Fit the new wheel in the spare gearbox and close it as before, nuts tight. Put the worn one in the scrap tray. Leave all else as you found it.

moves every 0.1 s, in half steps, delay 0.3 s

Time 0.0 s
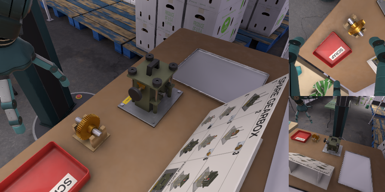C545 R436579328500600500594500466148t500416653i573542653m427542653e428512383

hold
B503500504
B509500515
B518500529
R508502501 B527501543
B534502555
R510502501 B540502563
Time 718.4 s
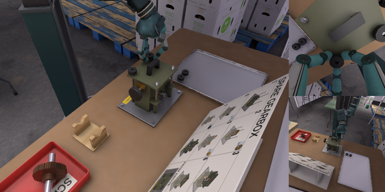C545 R505601405500600500405500531024t500480651i517510651m482511652e449555463

hold
hold
Rt500517491i479488487m524486485
Rt500506497i492496496m509495496
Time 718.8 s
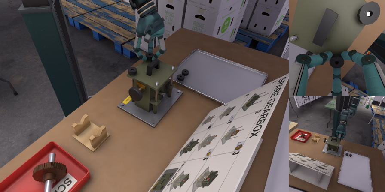C545 R505601405501600500420500560023t500480651i517510651m482511652e448555465

Rt500499500i501500500m499500500
Rt500499500
Rt500499500i501501500m499501500
Rt500498500i501501500m499501500
R500500500t500494500i504503500m495503500
Rt500492500i507504500m494504500
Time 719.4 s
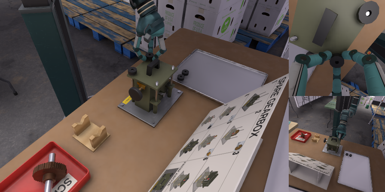C545 R505601405501600500420501559029t500478651i519511651m480512652e448555465

Rt500494501i507504501
Rt500496501
R500500500500498500500i502501501
R500500500500486500500
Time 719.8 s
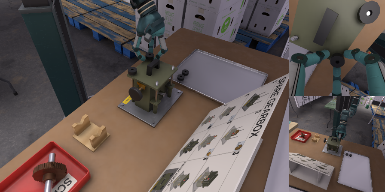C545 R505601405501600500419501559042t500471652i525515652m475515652e448555465

R498498500500470500500
R498498500500442502500
R500500502500416502500
R500500500500406500500
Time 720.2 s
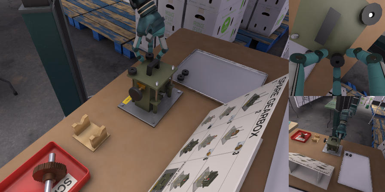C545 R505601405500600500413501550046t500469652i527516653m473515652e448555464

R500500498500404500500
R500500498502402500500
R500498498502410500500
R502498500500444500500
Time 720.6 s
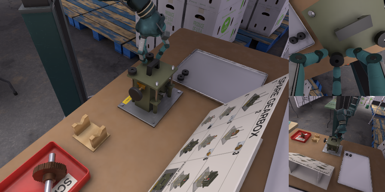C545 R505601406500600499401500484046t500469652i527516653m473515652e452554458

R500500500500480500500
hold
hold
hold
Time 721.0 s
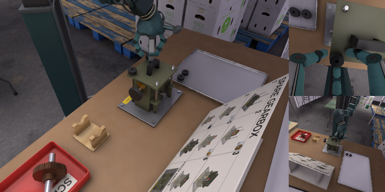C545 R505601405500600499418500443046t500469652i527516653m473515652e456553451

hold
Rt500505500i495497500m504498500
Rt500511500i490494500m509495500
Rt500512500i489494500m510494500
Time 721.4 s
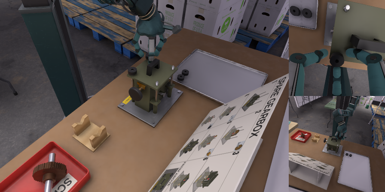C545 R505601406500600500418500443046t500469652i527516653m473515652e456553451

Rt500503499i495497498m504498499
Rt500511495i485492492m514492493
Rt500520489i475485483m525486484
Rt500526486i469482478m530482479
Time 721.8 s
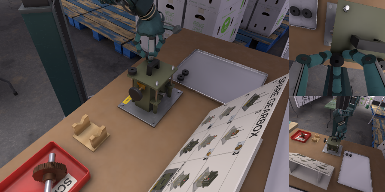C545 R505601406500600500418500443028t500478653i519511653m480511653e456553451

R500498500i470483480
R500498500500508500500i471483480
R502500500500524500500m528483480
R502500500500542500500
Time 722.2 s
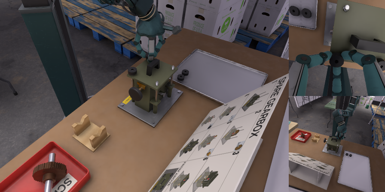C545 R505601405500600500418500443024t500479651i517510651m483510651e456553451

R502500500500558500500
R502500500500570500500
R502500500498572500500
R502500500498572500500
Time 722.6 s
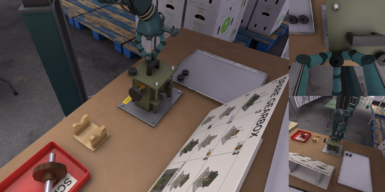C545 R505601405500600500405500470024t500480651i517510651m483510651e453554455

R502500500500572500500
R502500500500570500500
R502500500498570500500
R502500500498556500500
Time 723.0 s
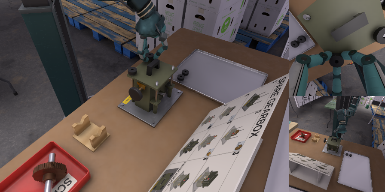C545 R505601406500600501403500525024t500480651i517510651m483510651e449555462

hold
R502500498500506500500
hold
Ri472482480m528482480
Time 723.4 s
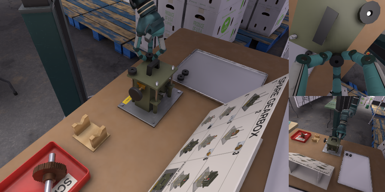C545 R505601406500600500419500559024t500480651i517510651m483510651e448555465

Rt500513494i485490492m515490492
Rt500501500i499500500m501500500
Rt500499500i501500500m499500500
Rt500498500i501501500m499501500
Rt500498499i501500499m499501499
Rt500497499i501501499m499501499
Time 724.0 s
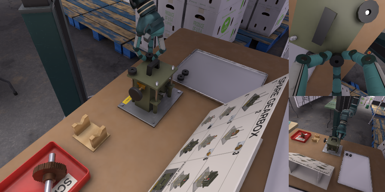C545 R505601406501600500420501560027t500478652i519511652m481511652e448555465

Rt500493500i507504500m494503500
Rt500493501i508505501m493504501
Ri506504501
Rm497502501
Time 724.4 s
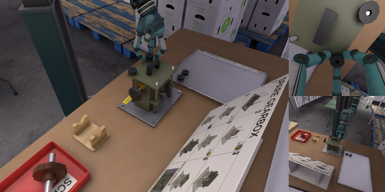C545 R505601405500600500420500560034t500474651i522512651m478513651e448555465

R498500502500492500500
R498500502500480500500t500499500
R500500502500456500500
R500500500500426500500
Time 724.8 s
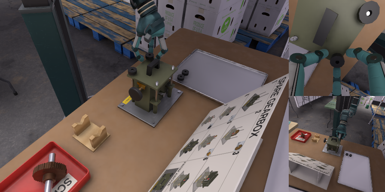C545 R505601405500600500418500558046t500470652i527516652m473516652e448555465

R500500498500410500500
R502500498500404500500
R502500498500402500500
R500498498500402500500
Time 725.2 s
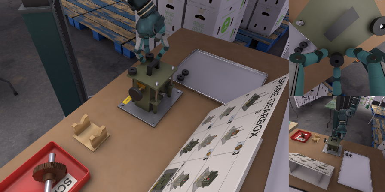C545 R505601406500600500401500512046t500469652i527516652m472516653e450555461

R500498500502426502500
R500500500502466502500
R500500500500492500500
hold
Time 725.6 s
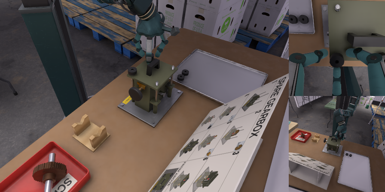C545 R505601406500600500416500446047t500469652i527516652m472516653e455553452

hold
Rt500504500i496497500m505497500
Rt500510500i491495500m510494500
Rt500511500i490494500m511494500
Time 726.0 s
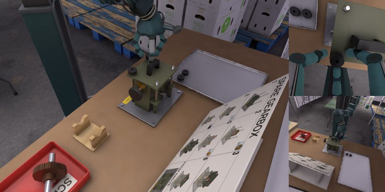C545 R505601406500600499418500443046t500469652i527516652m472516653e456553451

Rt500501500i497498499m504498499
Rt500509496i487493494m513492493
Rt500518491i477487486m524486485
Rt500521489i474485483m527484482
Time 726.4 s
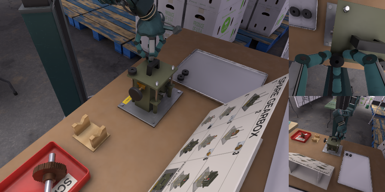C545 R505601406500600500418500443029t500477652i519511652m480511653e456553451

Rt500516493i480488488m522488487
R500498498500508500500t500515493
R500500498500522500500
R500500498500542500500
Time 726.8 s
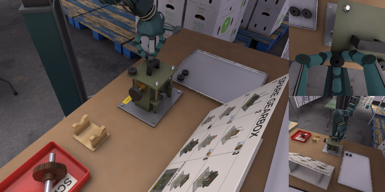C545 R505601406500600500418500443024t500479651i518510651m482510651e456553451

R500500498500560500500
R500500500500568500500
R500500500500570500500
R500500500500570500500
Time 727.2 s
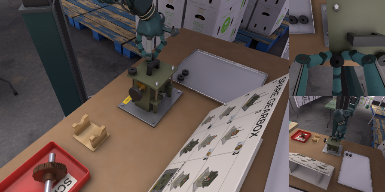C545 R505601406500600500404500471025t500479651i518510651m482510651e453554455

R500500500498572500500
R500500500498572500500
R500500500500572500500t500516492i478488487m523487486
R500500500500554498500t500519490i475486484m526486483
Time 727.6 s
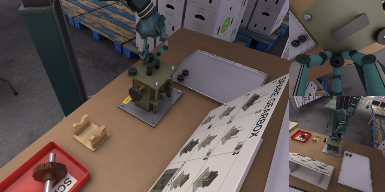C545 R505601405500600500403500525025t500479651i518510651m482510651e449555462

R500500500498526498500t500516492i478488487m523487486
Rt500515493i480489488m521488487
R502498502i479489488
Ri479489488
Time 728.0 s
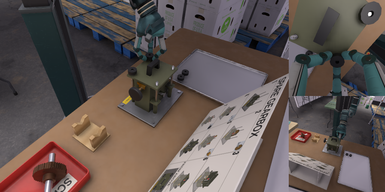C545 R505601405501600500420501559024t500480651i518510651m482510651e447555465

hold
Rt500507497i489494495m511494495
Rt500499500i499500500m501500500
Ri501500500m499500500
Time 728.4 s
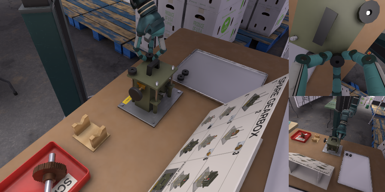C545 R505601406500600499420501559025t500479651i518511651m482510652e447555465

R500500500t500499500i501501500m499501500
Rt500498500m499501500
Rt500497500i501501500m498501500
Rt500493500i506503500m493504500
Rt500494501i507504500
Rt500495501
Ri503502501
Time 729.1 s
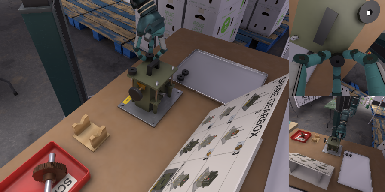C545 R505601405501600499420501559034t500474651i522513652m478512652e447555465

R500500500502492500500
R500500500502480502500t500499500
R500500500500456502500
R498500500500428500500
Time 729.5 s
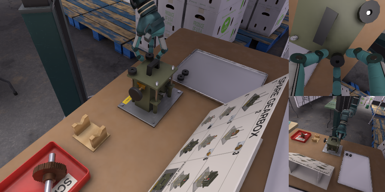C545 R505601406501600500418501557045t500470652i528516652m473515652e448555465

R498500500500410500500
R500498498500402500500
R500500498500402500500
R502500498502404500500
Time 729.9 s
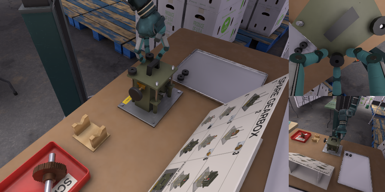C545 R505601406500600500401500512046t500469652i528516653m473515652e450555461

R502500500502424500500
R500498500500464500500
hold
R500500500
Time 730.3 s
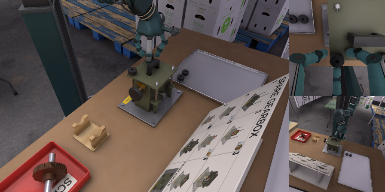C545 R505601406500600500416500446046t500469652i528516653m473515652e455553452

R500500500
Rt500505500i495497500m504498500
Rt500510500i490494500m509495500
Rt500511501i489494500m510495501
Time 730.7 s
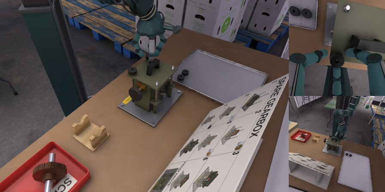C545 R505601406500600499418500443046t500469652i528516653m473515652e456553451

Rt500502499i495497498m503498499
Rt500510495i486492492m514492493
Rt500519490i475485484m525486484
Rt500525487i468482478m531482479
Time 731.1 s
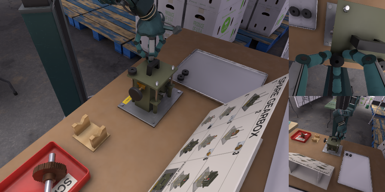C545 R505601405500600500417500444028t500478653i520511653m480511653e456553451

hold
R500498502500508500500m529483480
R500500502500522500500t500521489i473484482m527485482
R500500502500540500500t500522488i471484480m528484481
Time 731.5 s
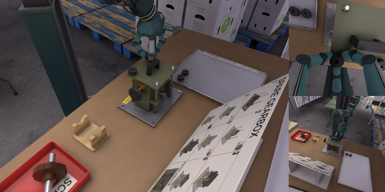C545 R505601405500600500417500444024t500480651i518510651m482510651e456553451

R500500502500558500500t500523488i470483480m529483480
R500500502500570500500
R500500502500572500500
R500500500500572500500
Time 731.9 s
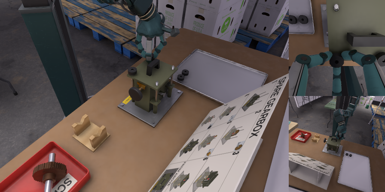C545 R505601405500600500405500470024t500480651i518510651m482510651e453554455

R500500500498572500500
R500500502498572500500t500521489i473485482m527485482
R502500500498572498500t500517492i477487487m522487487
R502500500500556498500t500520490i474485483m525486484
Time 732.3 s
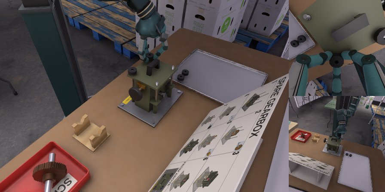C545 R505601405500600500403500524024t500480651i518510651m482510651e449555462

R502500500500526500500t500522488i471484480m528484481
Rt500523488i470483479m529483480
Rt500521489i473484482m527485483
Rt500522488i471484480m528484481
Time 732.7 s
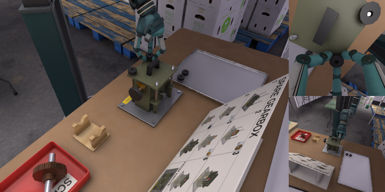C545 R505601405500600500419500559024t500480651i518510651m482510651e448555465

Rt500511495i484491492m515491492
Rt500499500i499500500m501500500
R502500500500500500500i501500500m499500500
Rt500499500i501501500m499501500
Rt500498500i501501500m499501500
Rt500497500i501501500m498501500
Rt500492501i506504500m494504500
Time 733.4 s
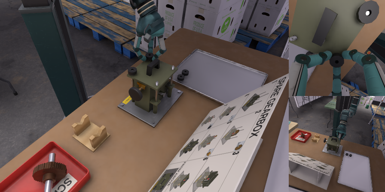C545 R505601405500600500420500560029t500478651i520512652m480511652e448555465

Ri508504500m494504500
Rt500495501i506503500
hold
R500500500500492500500t500498500
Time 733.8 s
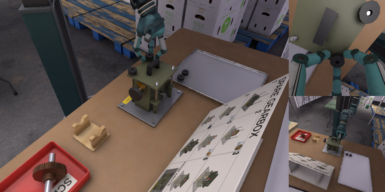C545 R505601405500600500420500559040t500472652i525514652m476514652e448555465

R500500500500480500500t500499500
R498500500500456500500
R498500500500428500500
R500498500500410500500
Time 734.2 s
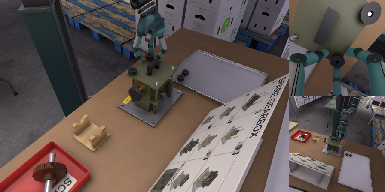C545 R505601405500600500416500553046t500469652i528516652m473515652e448555464

R502498498500402500500
R500500498500402500500
R500500498500404500500
R500498500502426500500
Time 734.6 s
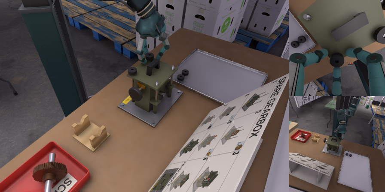C545 R505601406500600499400500493046t500469652i528516652m473515652e451554459

R500498500502464500500
hold
R500500500
hold
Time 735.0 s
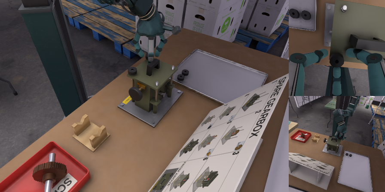C545 R505601405501600500418500443046t500469652i528516652m473515652e456553451

Rt500505500i496497500m504498500
Rt500511500i491495500m509495500
Rt500512500i490494500m509495500
Rt500502499i497498499m502499499
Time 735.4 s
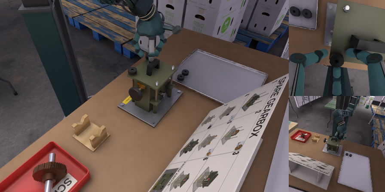C545 R505601405501600500418500443044t500470652i527516652m474515652e456553451

Rt500509495i488493494m511493494
Rt500517491i480488488m521488488
Ri480488488m521488488
hold
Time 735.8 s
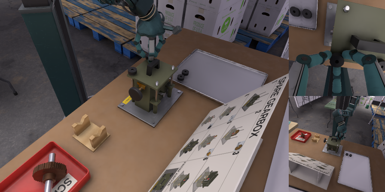C545 R505601406500600500417500444028t500478652i519511651m480511651e456553451

R500498498500518500500m519489490
R500498498500550500500
R500498500500574500500
R500498500498582500500
R498500500498580500500t500517492i479488488m521488488
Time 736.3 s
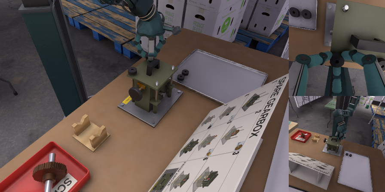C545 R505601406500600500412500453025t500480651i518510651m482511651e454553454

R498500500500580500500t500519490i476486485m524486485
R498500500500580500500t500517492i479488488m521488488
R498500500500580500500t500519491i476486485m523487486
R498498500498562500500t500521489i474484482m526485483
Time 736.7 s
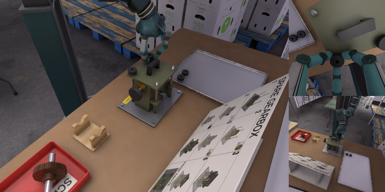C545 R505601406500600500401500512024t500480651i518510651m482510651e450555462

R498498500498530500500t500522488i472484481m528484482
Rt500520489i475485483m525486484
Rt500521489i474484482m526485483
Rt500522488i472483481m527484482
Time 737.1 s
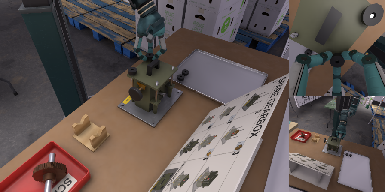C545 R505601405500600500419500559024t500480651i518510651m482510651e448555465

Rt500512495i485491492m515492492
Rt500499500i499500500m501500500
Ri501500500m499500500
R500500500t500499500i501501500m499501500
Rt500499500i501501500m499501500
Rt500498500i502501500m498501500
Rt500492500i506504500m494503500
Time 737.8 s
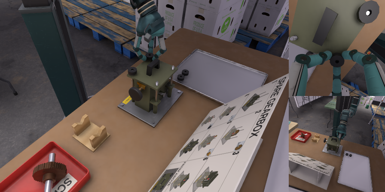C545 R505601405500600499420500559029t500478651i520511651m480512651e448555465

Ri506503501m494504501
Rt500494501i505503501
hold
R500500502500492500500
R500500502500480500500
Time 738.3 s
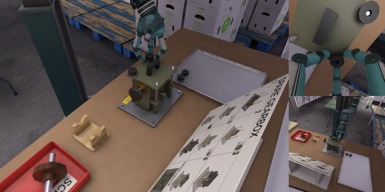C545 R505601405500600500419500559042t500471652i525514652m475515652e448555465

R498500500502458500500
R498500498502428500500
R500500498500408500500
R502498498500404500500
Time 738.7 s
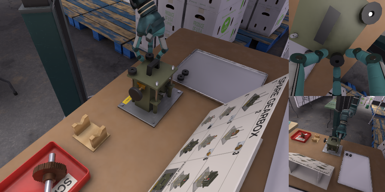C545 R505601406500600500413500550045t500469652i526515652m473515652e448555464

R502500498500402500500
R500500500500402500500
R500500500502424500500
R500500500502464500500
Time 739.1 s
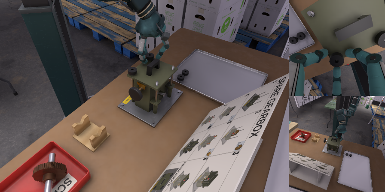C545 R505601406500600500401500484045t500469652i526515652m473515652e453554456

R500500500
hold
hold
Rt500506500i496497500m505497500
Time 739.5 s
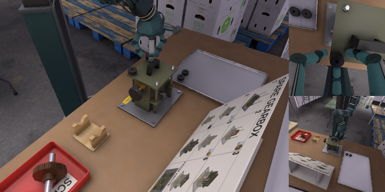C545 R505601406500600500418500443045t500469652i526515652m473515652e456553451

Rt500511500i491495500m509495500
Rt500511500i490494500m510494500
Rt500507498i491495497m509495497
Rt500514493i482489490m518489490
